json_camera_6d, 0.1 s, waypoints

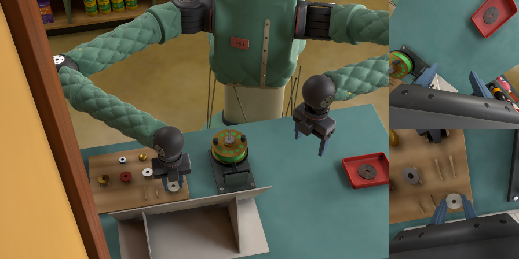R -66 171 1828, 3 66 75, 98 -15 9, 34. L 329 39 1695, 3 66 75, 68 53 -50, 75. Camera 1514, -4 -66 -75
{"right": {"position": [-0.066, 0.171, 1.828], "rotation": [-0.176, -0.737, 0.652, 0.984, -0.155, 0.091], "gripper": 0.034}, "left": {"position": [0.329, 0.039, 1.695], "rotation": [0.730, -0.530, 0.431, 0.682, 0.534, -0.500], "gripper": 0.075}}

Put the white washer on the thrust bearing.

{"right": {"position": [-0.066, 0.163, 1.820], "rotation": [-0.162, -0.738, 0.656, 0.986, -0.144, 0.081], "gripper": 0.030}, "left": {"position": [0.330, 0.039, 1.695], "rotation": [0.730, -0.529, 0.432, 0.682, 0.534, -0.499], "gripper": 0.075}}
